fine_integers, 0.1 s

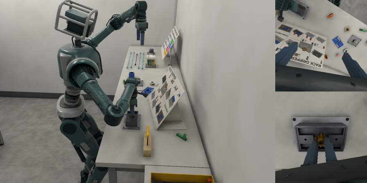R 327 -215 68, 0 -1 -100, -2 -100 1, 17. L 417 4 469, 0 0 -100, 0 100 0, 110. Base. Camera 107 -1448 851, 18 87 -45, 98 -19 2
32663,-21533,6807,31330,-262,64,1674,41673,408,46857,-26,31412,-8,11000,0,0,0

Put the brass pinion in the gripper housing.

32663,-21532,6421,31329,-255,68,0,41671,408,46857,-24,31412,-7,11000,4,5,0
